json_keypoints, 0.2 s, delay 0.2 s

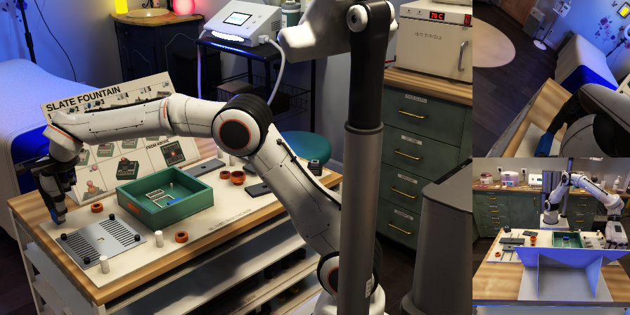R 746 321 51, 2 0 -100, 100 -5 2, 18, tips 21 39 177, 22 94 178, 9 61 98, -14 57 88, -30 57 79. Base. Camera -448 727 740, 68 -59 -43, -67 -74 -5
{"arm": {"points": [743.3, 321.2, 170.9, 727.4, 322.0, 50.5, 765.2, 320.2, 51.4], "thumb": [21.3, 38.6, 176.5], "index": [21.7, 94.3, 177.6], "middle": [9.2, 61.5, 98.2], "ring": [-13.7, 57.2, 87.8], "little": [-29.8, 56.8, 78.9]}, "base": [0.0, 0.0, 0.000]}

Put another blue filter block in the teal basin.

{"arm": {"points": [742.7, 320.6, 194.5, 734.1, 320.9, 74.2, 756.8, 319.9, 74.8], "thumb": [22.3, 51.2, 173.5], "index": [23.4, 82.9, 174.7], "middle": [9.3, 61.4, 91.3], "ring": [-14.6, 58.6, 81.4], "little": [-29.8, 58.4, 74.0]}}
